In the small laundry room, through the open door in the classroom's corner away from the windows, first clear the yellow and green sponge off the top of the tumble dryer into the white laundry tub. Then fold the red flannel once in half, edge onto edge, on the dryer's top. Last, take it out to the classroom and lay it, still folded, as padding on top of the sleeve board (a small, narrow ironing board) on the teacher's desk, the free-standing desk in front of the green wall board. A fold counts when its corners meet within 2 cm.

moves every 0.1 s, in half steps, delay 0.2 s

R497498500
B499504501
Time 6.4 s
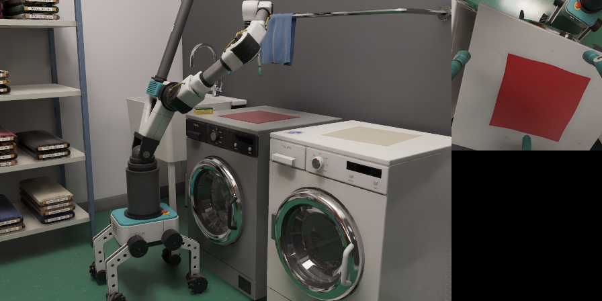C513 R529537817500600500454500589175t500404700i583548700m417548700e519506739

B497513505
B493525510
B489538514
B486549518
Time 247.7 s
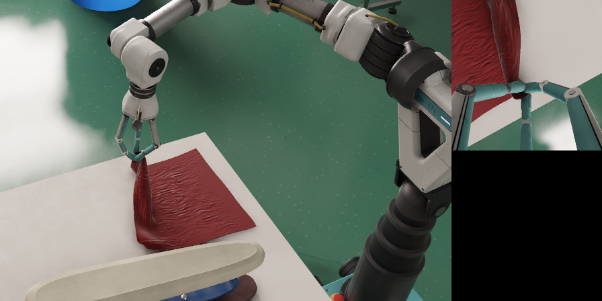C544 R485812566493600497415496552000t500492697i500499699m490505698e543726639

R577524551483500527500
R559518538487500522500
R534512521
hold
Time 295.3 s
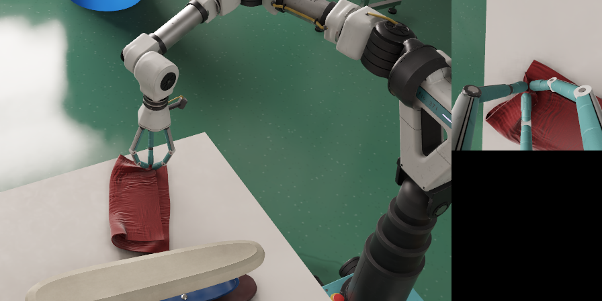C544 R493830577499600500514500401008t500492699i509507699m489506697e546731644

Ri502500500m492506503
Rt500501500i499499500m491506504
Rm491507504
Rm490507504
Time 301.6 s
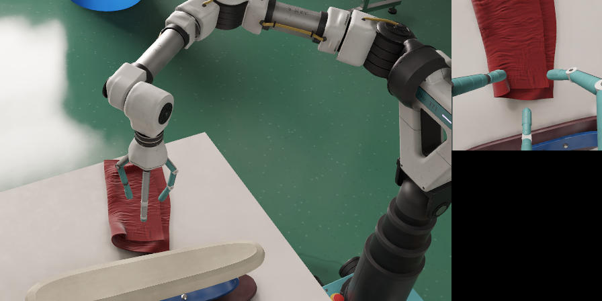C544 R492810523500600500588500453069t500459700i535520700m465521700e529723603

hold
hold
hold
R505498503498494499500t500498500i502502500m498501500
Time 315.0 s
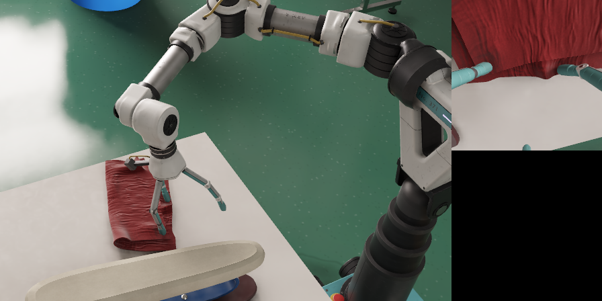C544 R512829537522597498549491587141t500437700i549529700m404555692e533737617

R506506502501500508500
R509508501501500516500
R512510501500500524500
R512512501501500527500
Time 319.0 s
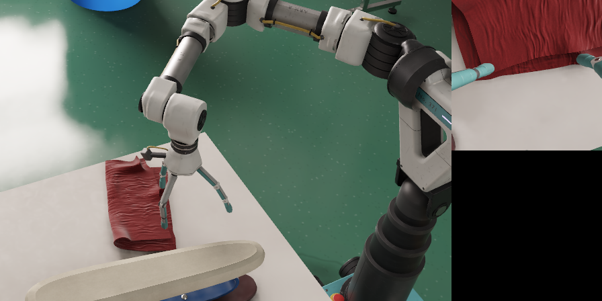C544 R512826537502600498550501587165t500440700i575544700m397560689e534732622

Ri512507495m523487509
Ri509506496m523487508
Ri508505496m523487505
Rm523487503
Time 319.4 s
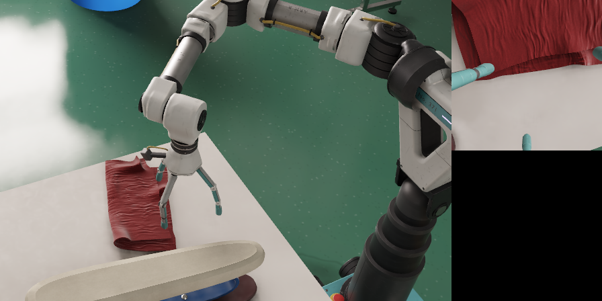C544 R512826537502600498550501587160t500440700i595555693m423545702e534732622

Ri503501499m518489502
Rm514492500
Rm510494499
Rm507496498
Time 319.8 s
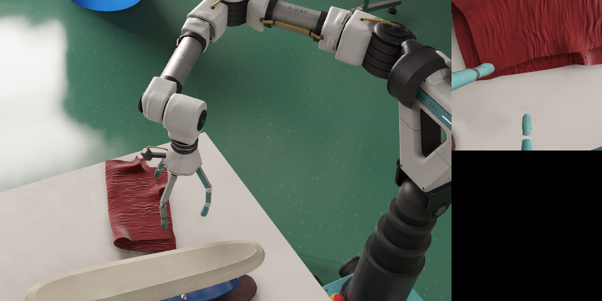C544 R512826537502600498550501587144t500440700i603560689m452528708e534732622

Rm507496498
Rm506496497
Rm506496497
R501498498500498500500m506496497
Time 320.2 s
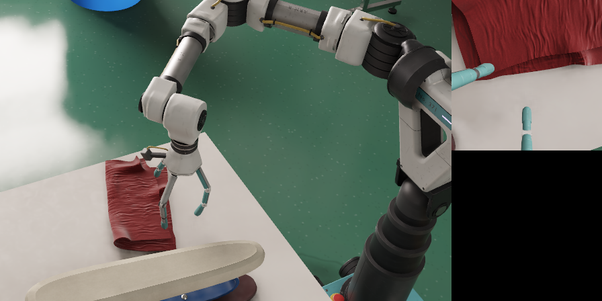C544 R512826537502600498550501587135t500440700i604560690m464521706e534732622

R498498499499490502500m507496497
R493498500499480502500m506497497
R486498500499470502500
R480498501499462502500
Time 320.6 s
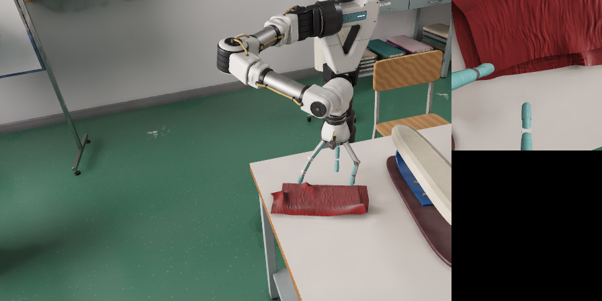C532 R566687492503600501435501576128t500440700i604560690m473515702e494593543

R493500480498456500500
R493500480496454499500
R493500480496454501500
R491498479496454501500
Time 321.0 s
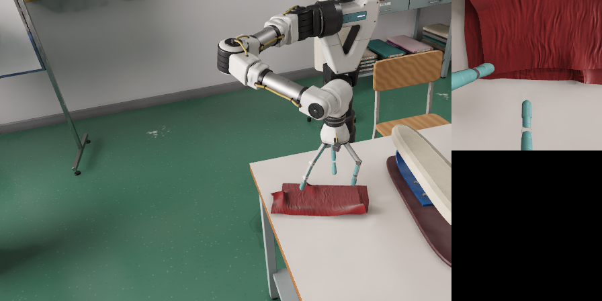C532 R564687489503600501421502561125t500440700i604560690m477513700e494594543

R491498479496452501500e502498499
R491498479498452500500e502498499
R493498480498456500500
R494500484498462500500
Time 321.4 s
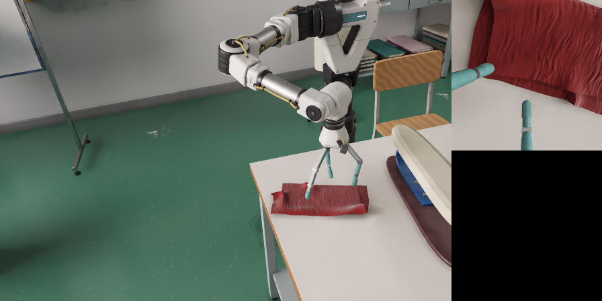C532 R563687485503600500407503537125t500440700i604560690m477513700e495594542

R495500488498470500500
R498498493498480500500
hold
hold
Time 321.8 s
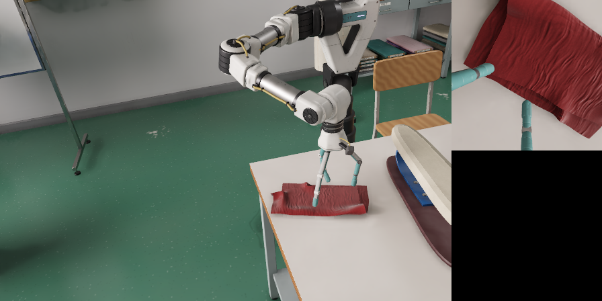C532 R561687482504600499401504514125t500440700i604560690m477513700e495594542

hold
hold
R501508502495502503500
R503518505490502506500
R502524507488502507500
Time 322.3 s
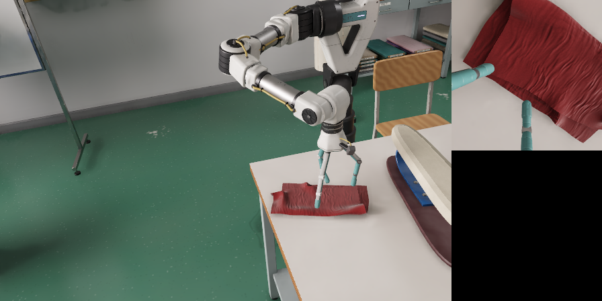C532 R561687481504600499401504510125t500440700i604560690m477513700e495594542

R502524507488502507500
R501516504491502504500
hold
hold
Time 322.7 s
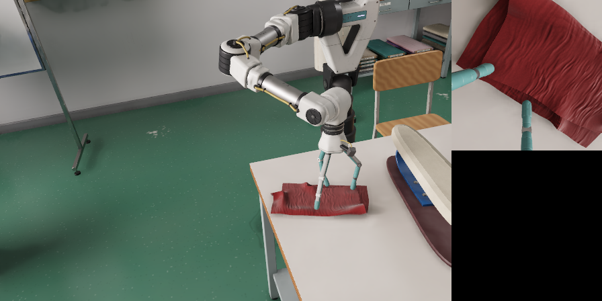C532 R561691481500600493401501511125t500439700i604560690m477513700e495595542

hold
R501504502500500502500t500484500
hold
R501504502t500486499
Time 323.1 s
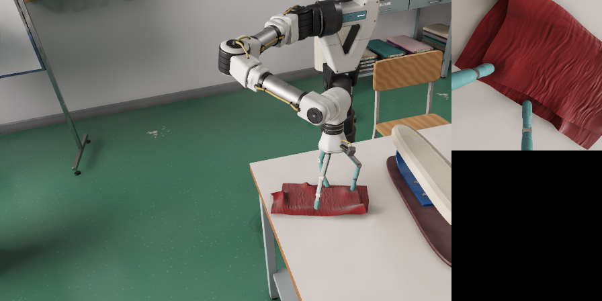C532 R561691481500600491401501511125t500440700i604559690m477514699e495595542

hold
hold
hold
hold
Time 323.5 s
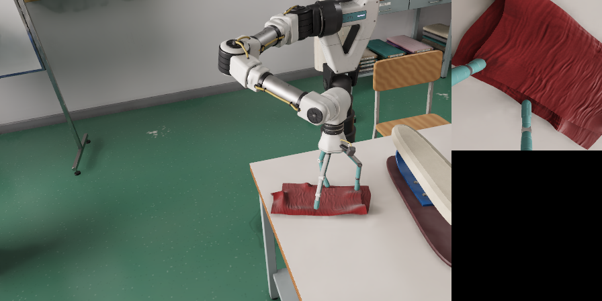C532 R561692481500600491401501511133t500426700i604559690m477513699e495595542

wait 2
Rt500496502
hold
Rt500493501
Rt500489499
Rt500488499
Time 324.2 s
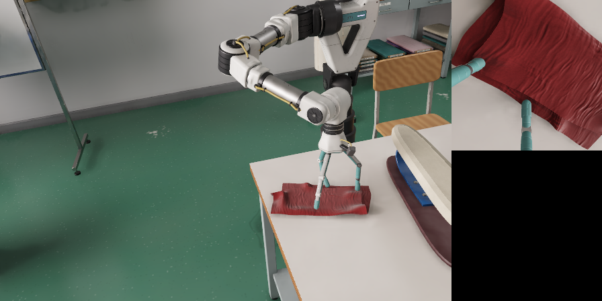C532 R561691481500600491401501511134t500425702i604560690m477512699e495595542

Rt500488499
Rt500489498
Rt500489498
hold
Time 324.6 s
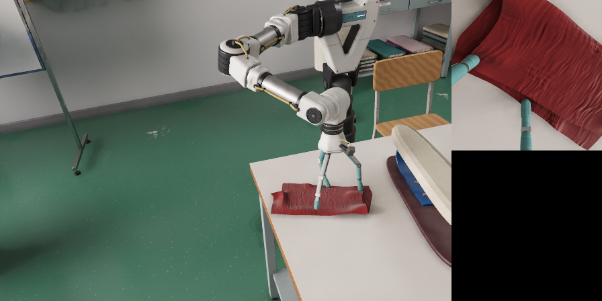C532 R561691481501600491401502511141t500414702i604560690m478511699e495595542

hold
hold
R500490502
R500476502
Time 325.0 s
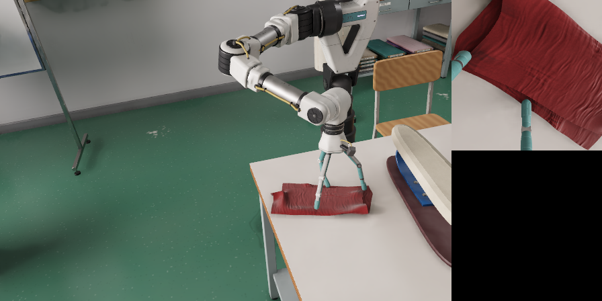C532 R561692481500600491401501511147t500404700i604560690m478512699e495595542

R501458502
R501446502
R503446503
R501458502
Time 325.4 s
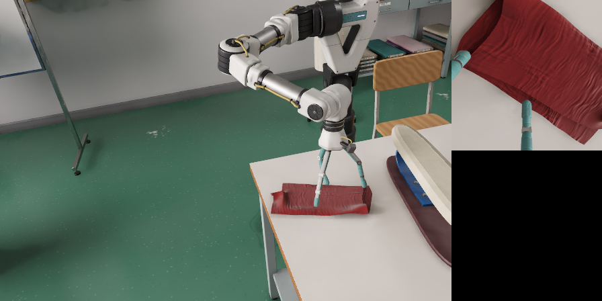C532 R561688481500600491401501511149t500403700i604559690m477513700e495594542

R501472502
R501486502
hold
hold
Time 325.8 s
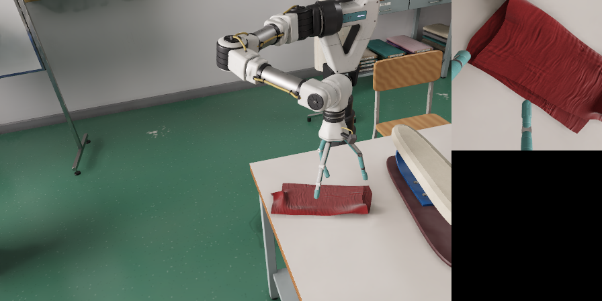C532 R561681481499600491401500511149t500403700i604559690m477513700e494591543

R500494502500506500500t500503500i478487510m492505500
R495490503500514500500t500509500i473484510
R491486504502526499500t500511500i476486507
R488482505502536499500t500511499i487493501e495490505
R486478505503544497500t500511500i489494500
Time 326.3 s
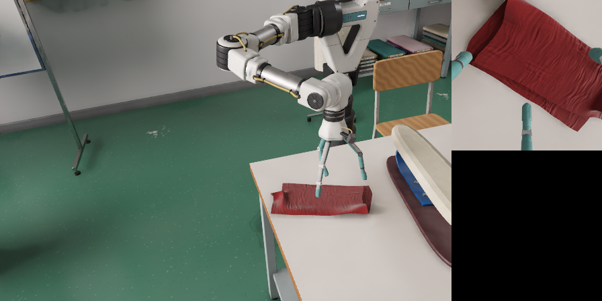C532 R561681481499600491401500514135t500408700i584548698m471517700e494591543

R484476504502548499500t500512500i490495500
R484476506504548499500t500512500i490494500
R484474506504548499500t500512500i490494500
R484474506505548497500t500512500i490494500
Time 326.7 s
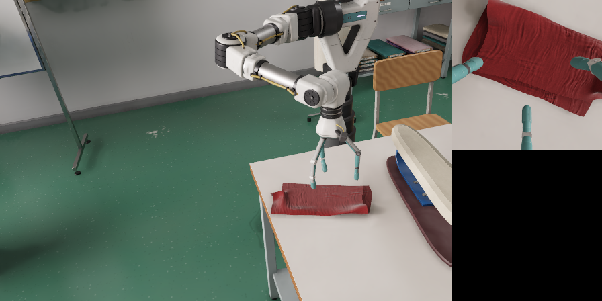C532 R558678482499600493407502537112t500425700i566538700m469518700e493589544

R484474506503550497500t500512500i490494500
R484476504502550499500t500512500i490494500
R484476504502548499500t500512500i490494500
R484474504502548499500t500512500i490494500
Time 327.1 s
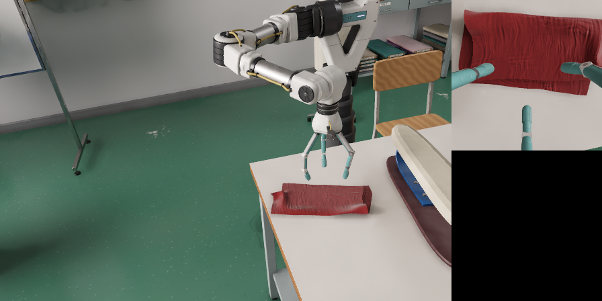C532 R555674483499600496421502562091t500441700i553530700m469518700e491588546

R482474506505548497500t500512500i489494500
R482476506505550497500t500505500i489494500
R482478506502550499500t500505500i496498500e491490510
R483482504502548499500t500504500i496498500
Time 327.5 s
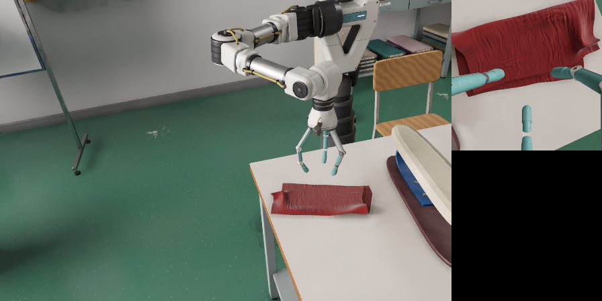C532 R552670484499600498443501582069t500458700i539522700m469518700e490587547

R481486503502548500500t500506499i494497499m506496498
R479494503502548500500t500501500i498499500m499500500
R477498500500550500500m498501500
R477500500500550500500
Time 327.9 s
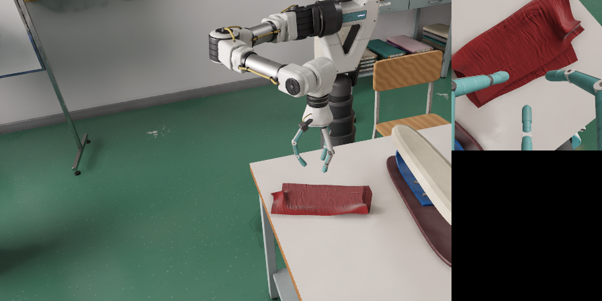C532 R549667484500600500469500595058t500464699i531518699m471517699e488586549

R477502500500548500500
R478504498500548500500
R478506498500548500500
R475504500500550500500
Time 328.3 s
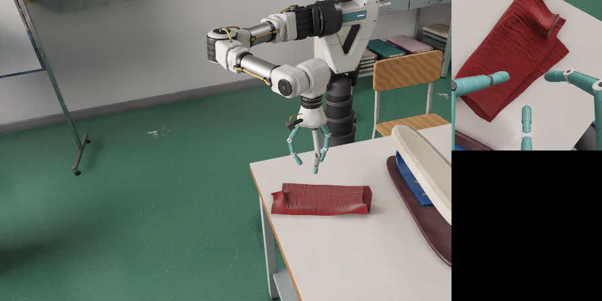C532 R545667484500600500498500600060t500464700i531518700m469518699e486587551

R475504500500550500500
R476504498500550500500
R478504498500548502500
R477504500500548502500e494498507
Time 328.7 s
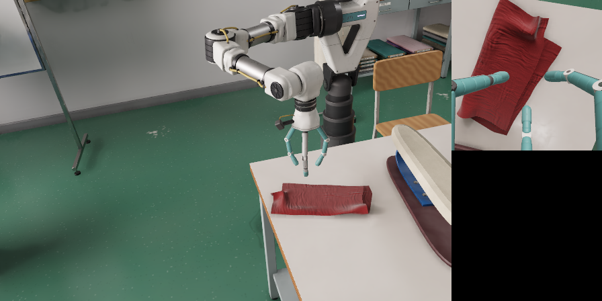C532 R540668484501600500527500596060t500464700i532518700m469518699e485587553

R477502500500548502500
R477502500500548500500
R477504500500548500500
R478504498500550500500
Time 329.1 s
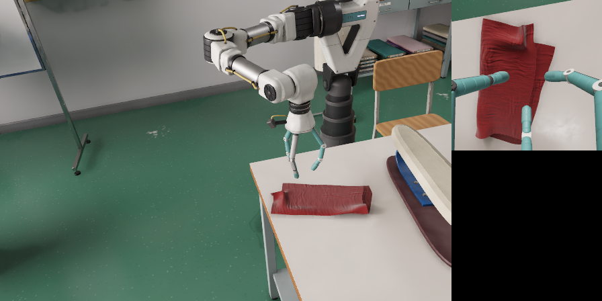C532 R536670483500600500553500585060t500464700i532518700m469518699e483587554

R476504498500550500500
R476502498500550500500
R475504500500548500500
R477504500500548502500
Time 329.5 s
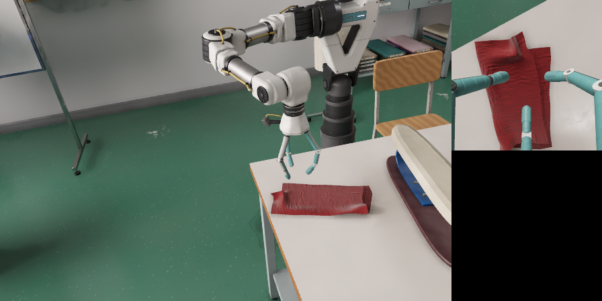C532 R532671482500600500575500566060t500464700i532518700m469518699e482588556

R477504500500548502500
R478502498500550500500
R476502498498550500500
R476504498498550500500
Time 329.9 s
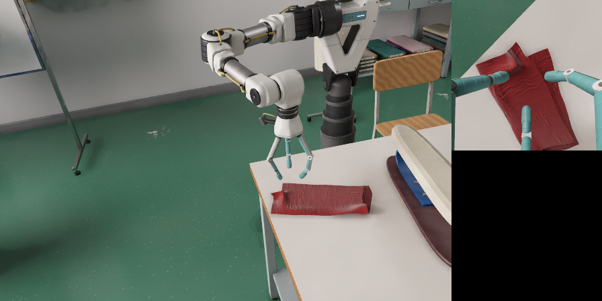C532 R528672482500600500591500541060t500464700i532518700m469518699e481589558

R477504500500548500500e494500509
R479504501500546500500e497500503
R482502499500542500500e497496505
R484500500500534502500e497502505
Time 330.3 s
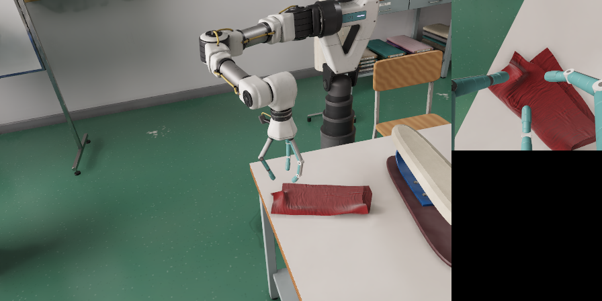C532 R523673481500600500599500513060t500464700i532518700m469518699e480589559

R487500501500526502500e500500500
Re500504500
R498498501500508500500
hold
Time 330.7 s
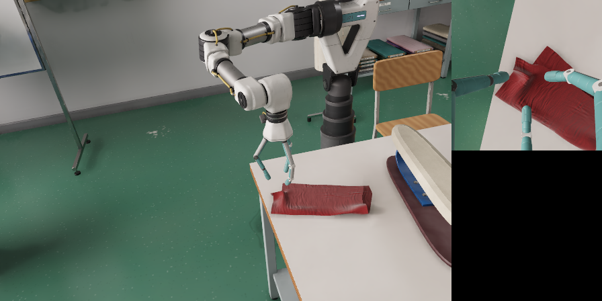C532 R520674481500600500600500491060t500464700i532518700m469518699e479589560

hold
hold
Rt500494500i513507500m508495500
Ri515508500
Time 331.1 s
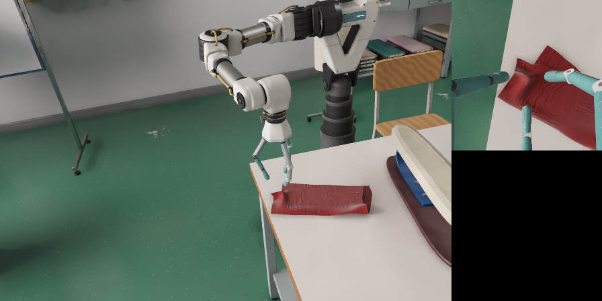C532 R519674481500600500599500488060t500464700i532518700m469518699e479589560

hold
Ri504503500m502499500
hold
hold
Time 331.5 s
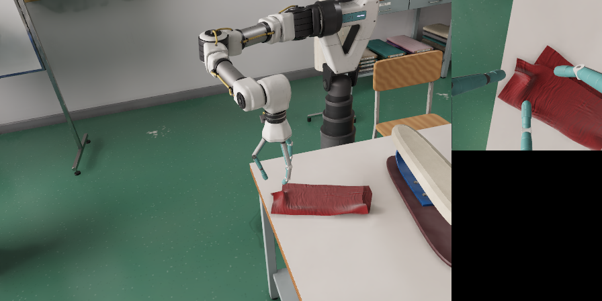C532 R519674481500600500599500488069t500458700i546527700m477513699e479589560

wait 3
R498504500500494500500
R495510495500488502500
R489520485500480502500
R485526478499474504500
R478534472497468503500
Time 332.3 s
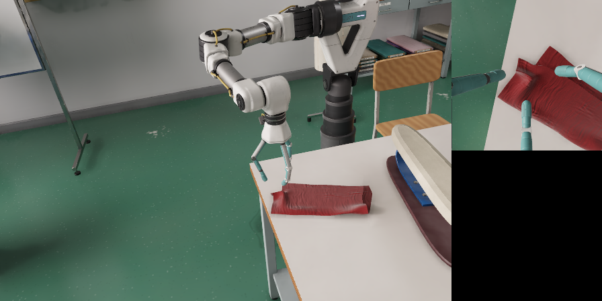C532 R519675480500600500600500492069t500458700i546527700m477513699e479589560

R476538471497464503500
R478536474497466503500
R481532477497470503500
R487530484499478504500
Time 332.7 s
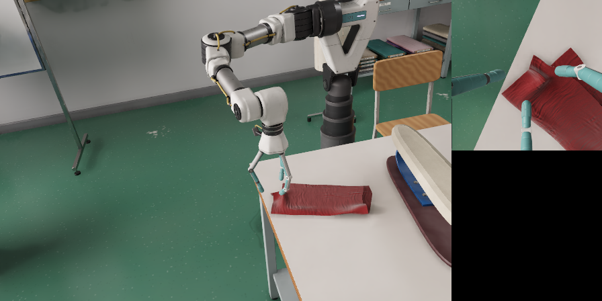C532 R515681475498600499599502510069t500458700i546527700m477513699e481591557

R492528490500484502500
R495528497
R498526500
R500526500
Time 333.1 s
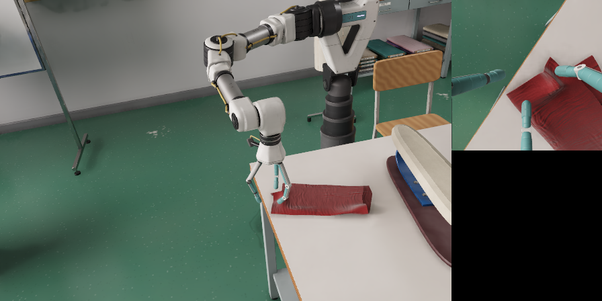C532 R512687472497600499597503523069t500458700i546527700m477513699e483593555

R501524502
R501516502
hold
hold
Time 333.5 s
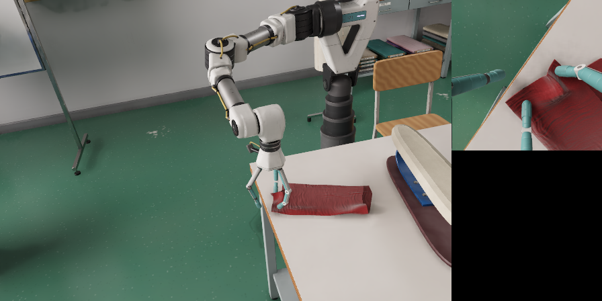C532 R512692472497600498597503524068t500458700i546527700m478513699e483595554

R501506502500500502500i512507500
Ri516510500
Ri515509500
Ri512507500
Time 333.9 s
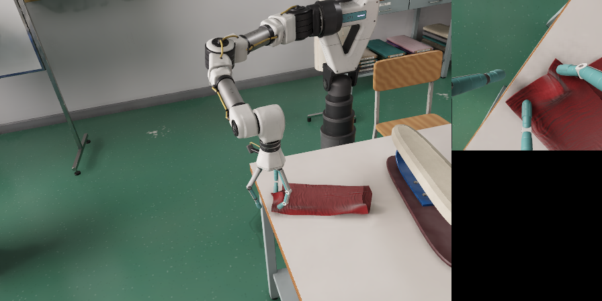C532 R512692472497600498597503524072t500458700i552529700m478513698e483595554

Ri509505500
hold
hold
hold
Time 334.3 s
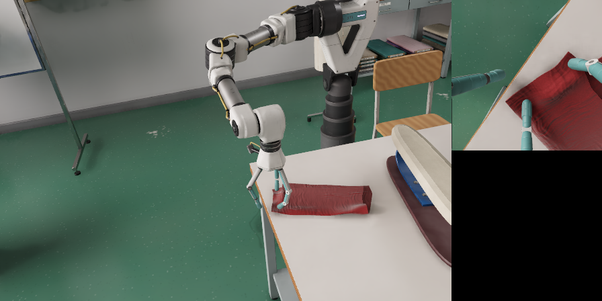C532 R512692471497600498597503524082t500458700i565537700m479512698e484595554

hold
R500502506493500502500
R500496508487500501500
R501490511479500503500
R503486513475500502500
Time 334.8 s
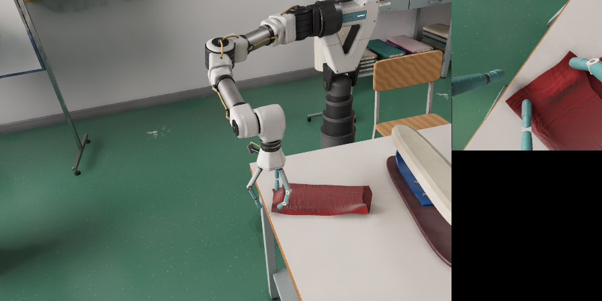C532 R512691472497600497597504524082t500458700i566538700m479512698e483595554

R506488518477500502500
R506492526
R504496532491500502500
R506500534496500501500
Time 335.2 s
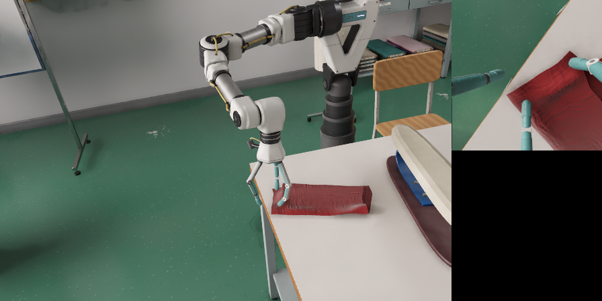C532 R513689473496599485597507524083t500458700i565537700m477513699e478594561

R505500536
R506500534
R504502526
hold
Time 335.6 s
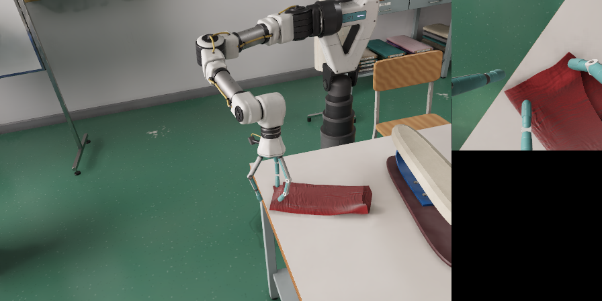C532 R513689477496598483597508523082t500458700i564537700m477513699e475594566

hold
hold
R501484504t500503500i499500499m493504500
R501468504t500505500i494497499e497486505
R503450505500504500500t500505500i491494500e496484507
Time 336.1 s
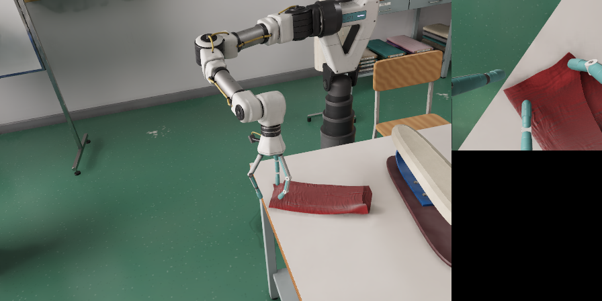C532 R514689479496598483597508523082t500458700i564537700m477513699e474594567

R504444509502510499500t500505500i489493500
R507452514507520496500i489494500
R510464517512528495500i490494500
R514474520514534493500i489494500
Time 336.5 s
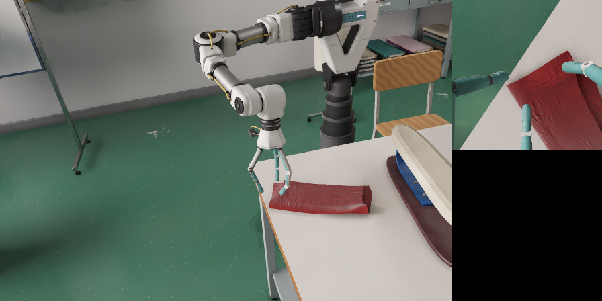C532 R514683480496598483597508521075t500464700i554531700m470517699e474592569

R515478522516536494500i490494500
R513480522516536494500i490494500
R511480521516534494500i490494500
R510484517512526495500t500506499i495497499m507496499
